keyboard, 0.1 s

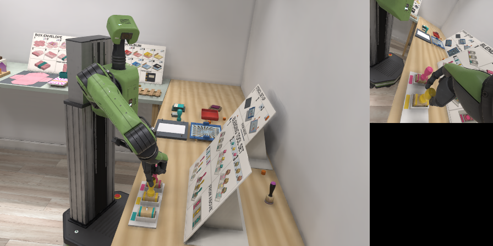R -57 577 877, -2 100 1, 46 0 89, 6, tips 2 32 124, 28 60 125, 7 45 70, -11 42 62. Base. Camera 675, 4 39 92, 100 -10 0

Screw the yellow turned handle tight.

> z4 thumb -2 -3 1 index 1 2 1
